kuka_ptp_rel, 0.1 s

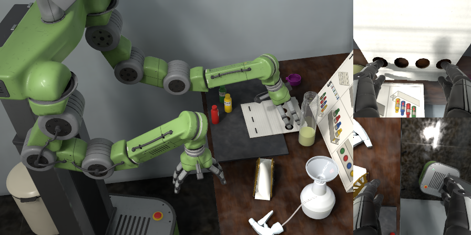R joints -11 -37 93 62 108 162 -82, 423 -130 123, 0 1 -100, -94 -34 0, 126, tips 18 -74 147, 18 74 147, -18 74 147, -18 -74 147. L joints 9 20 35 47 26 -95 -53, 687 307 27, 36 10 -93, -29 96 0, 119, tips 18 67 147, 18 -68 147, -18 -68 147, -18 67 147. Torso joints 627. Base. Camera 675 -1068 1358, -21 68 -70, 98 19 -11

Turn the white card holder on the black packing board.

L: PTP_REL {A1 -0.02, A2 -0.01, A3 -0.03, A4 -0.02, A5 -0.03, A6 0.06, A7 0.00}
L: GRIP(114.7)
L: SET_thumb({thumb_x 0.0, thumb_y 1.0, thumb_z -0.8})
L: SET_index({index_x 0.0, index_y -2.0, index_z -0.8})
L: SET_middle({middle_x 0.0, middle_y -1.5, middle_z -0.8})
L: SET_ring({ring_x 0.0, ring_y 2.0, ring_z -0.8})
